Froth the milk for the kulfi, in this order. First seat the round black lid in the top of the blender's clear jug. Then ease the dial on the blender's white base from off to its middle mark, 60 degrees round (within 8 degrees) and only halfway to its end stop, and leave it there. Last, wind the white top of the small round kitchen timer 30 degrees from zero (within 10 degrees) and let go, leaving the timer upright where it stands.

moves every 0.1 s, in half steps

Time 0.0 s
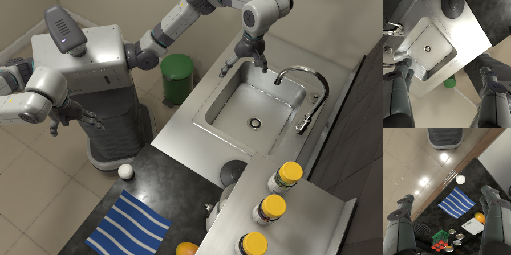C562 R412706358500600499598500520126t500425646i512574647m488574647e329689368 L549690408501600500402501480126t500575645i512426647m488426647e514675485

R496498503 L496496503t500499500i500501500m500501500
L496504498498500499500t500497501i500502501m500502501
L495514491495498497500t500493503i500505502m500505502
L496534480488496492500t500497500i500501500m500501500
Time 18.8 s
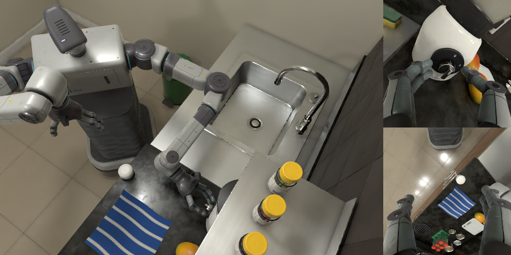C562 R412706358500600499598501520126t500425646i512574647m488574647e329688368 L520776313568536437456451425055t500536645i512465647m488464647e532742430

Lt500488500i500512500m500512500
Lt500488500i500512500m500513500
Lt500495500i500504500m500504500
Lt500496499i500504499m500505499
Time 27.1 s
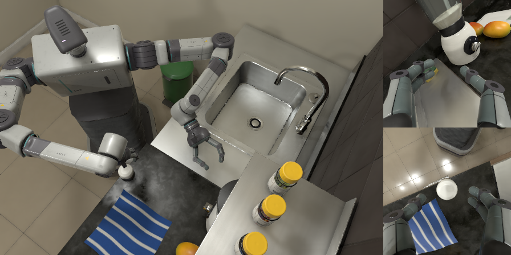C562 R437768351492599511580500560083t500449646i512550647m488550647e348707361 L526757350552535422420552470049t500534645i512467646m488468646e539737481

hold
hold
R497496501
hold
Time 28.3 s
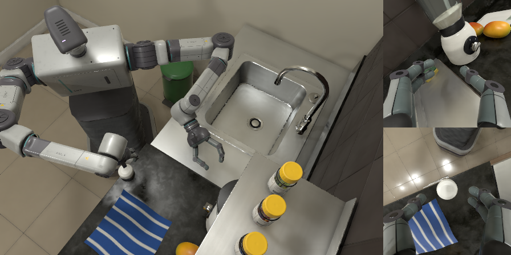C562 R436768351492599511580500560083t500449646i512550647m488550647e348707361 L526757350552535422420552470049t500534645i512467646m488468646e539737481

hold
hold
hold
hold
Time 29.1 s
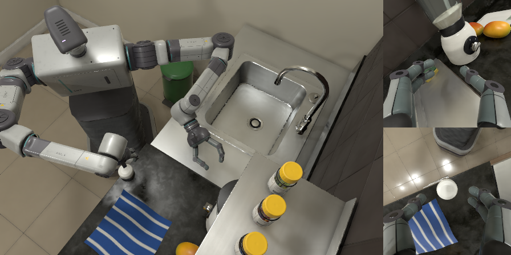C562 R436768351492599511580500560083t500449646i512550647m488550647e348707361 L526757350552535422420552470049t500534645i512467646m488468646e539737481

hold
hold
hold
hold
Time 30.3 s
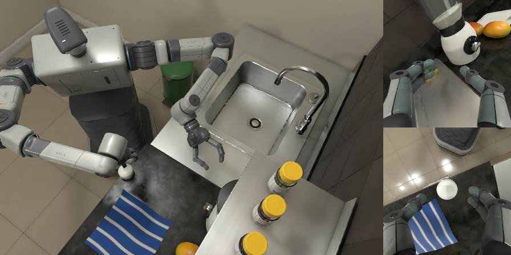C562 R436768351492599511580500560083t500449646i512550647m488550647e348707361 L526757350552535422420552470049t500534645i512467646m488468646e539737481

hold
hold
hold
hold
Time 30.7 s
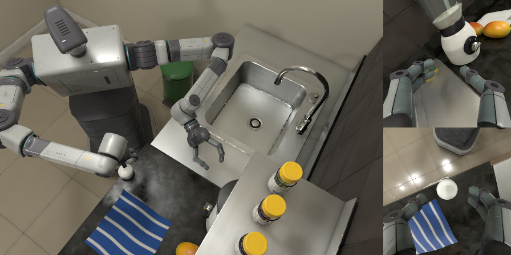C562 R436768351492599511580500560083t500449646i512550647m488550647e348707361 L526757350552535422420552470049t500534645i512467646m488468646e539737481

hold
hold
hold
hold
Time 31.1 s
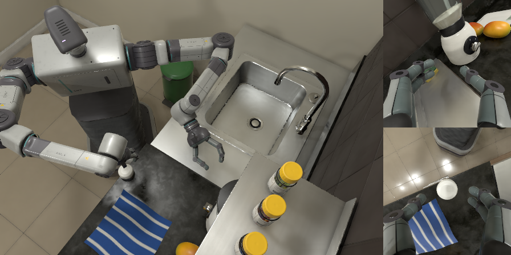C562 R436768351492599511580500560083t500449646i512550647m488550647e348707361 L526757350552535422420552470049t500534645i512467646m488468646e539737481

hold
hold
hold
hold
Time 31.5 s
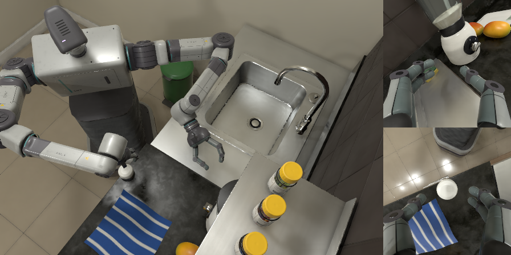C562 R436768351492599511580500560083t500449646i512550647m488550647e348707361 L526757350552535422420552470049t500534645i512467646m488468646e539737481

R497520501
R496546500
R496560500
R498556499
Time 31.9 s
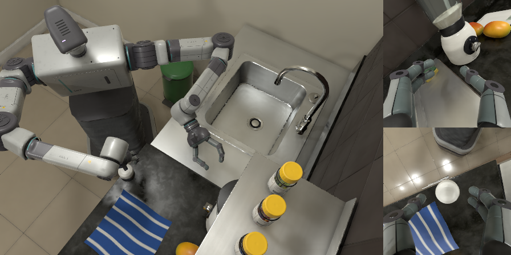C562 R436776351492599511580500560083t500449646i512550647m488550647e348711360 L526757350552535422420552470049t500534645i512467646m488468646e539737481

R497548501
R499534502
R499516502
hold
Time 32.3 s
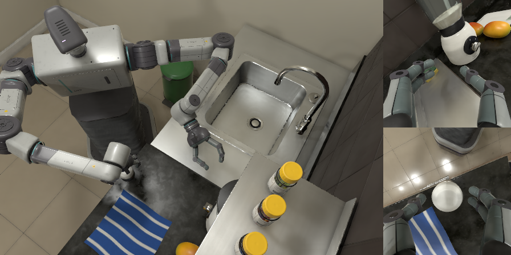C562 R437784351491599511580500560083t500449646i512550647m488550647e349714359 L526757350552535422420552470049t500534645i512467646m488468646e539737481

R497498501
Rt500506500i500495500m500495500
Rt500511500i500489500m500489500
Rt500511500i500488500m500488500
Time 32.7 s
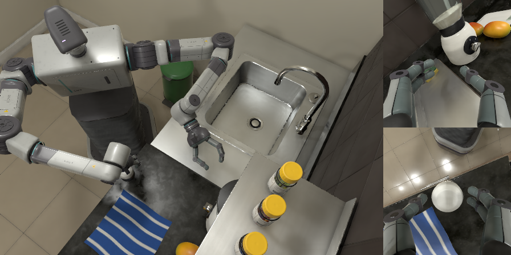C562 R436784351492599511580500560075t500454646i512546647m488546647e349714359 L526757350552535422420552470049t500534645i512467646m488468646e539737481

Rt500508500i500488500m500488500
Rt500505500i500489500m500489500
R496496503t500504500i500495500m500495500
Rt500500499i500499500m500499500
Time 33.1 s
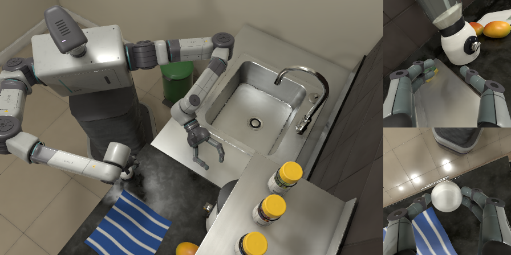C562 R436784351492599511580500560057t500461646i512534647m488535647e348714359 L526757350552535422420552470049t500534645i512467646m488468646e539737481

Rt500510499i500495499m500494499
Rt500519496i500487497m500487497
Rt500526493i500481495m500481495
R499498502t500524494
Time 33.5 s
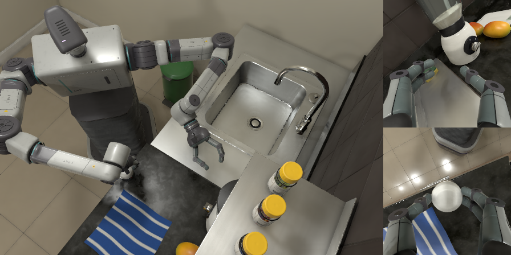C562 R436784351492599511580500560054t500463645i512534646m488535647e348714359 L526757350552535422420552470049t500534645i512467646m488468646e539737481

R499504502t500525493i500480495m500479495
R497506501500504500500
R497506501500512500500
R497506501500522500500
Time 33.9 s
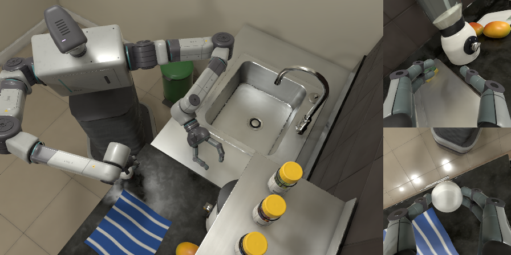C562 R436785351492599511582500557053t500463645i512533646m488534646e348715359 L526757351552535422420552470049t500534645i512467646m488468646e539736481

R497506501500528500500
R497506501500528500500
R496506500500530500500
R496506500500530500500
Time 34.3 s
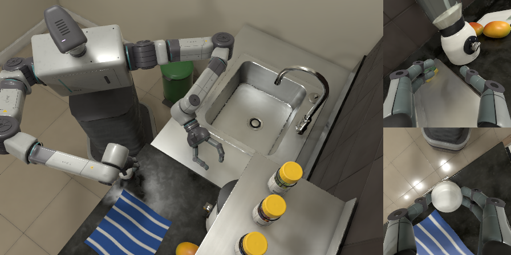C562 R436785351495599512592500539053t500463645i512533646m488534646e347715359 L526757350552535422420552470049t500534645i512467646m488468646e539736481

R496506500500530500500
R496506500500530500500
R496506500500532500500
R496506500500528500500
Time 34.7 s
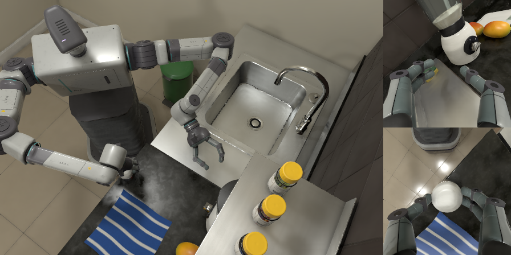C562 R436785351497599513598500518053t500463645i512533646m488534646e345714358 L526757350552535422420552470049t500534645i512467646m488468646e539736481

R496506500500522500500
R496506500500514500500
hold
hold
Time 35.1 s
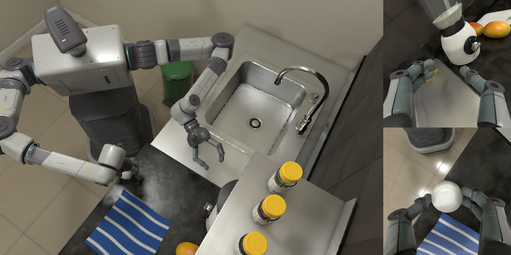C562 R436785351499599513600500508053t500463645i512533646m488534646e344714358 L526757350552535422420552470049t500534645i512467646m488468646e539736481

R497498501
hold
hold
hold
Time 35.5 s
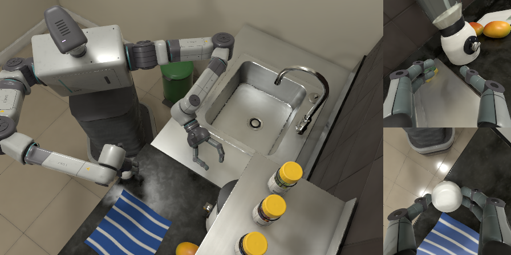C562 R436785351499599513600500508053t500463645i512533646m488534646e344714358 L526757350552535422420552470049t500534645i512467646m488468646e539737481

hold
R497496501
hold
hold
